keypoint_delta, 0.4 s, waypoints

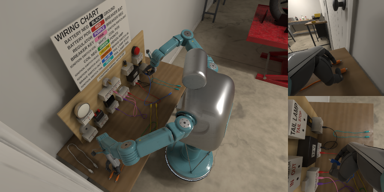R -55 910 941, -78 61 -15, 52 76 38, 2, tips 18 33 106, 19 56 108, 7 44 65. L -271 1097 270, -24 82 -51, -90 0 43, 9, tips 18 -29 107, 18 -65 108, 7 -43 74. Base. Camera 1927, -5 78 62, 100 6 0

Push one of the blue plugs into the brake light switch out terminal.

R472509529500465449488462445t499501500i501496498m500500500 L500500500496500502504500498t500501500i500501500m500500500
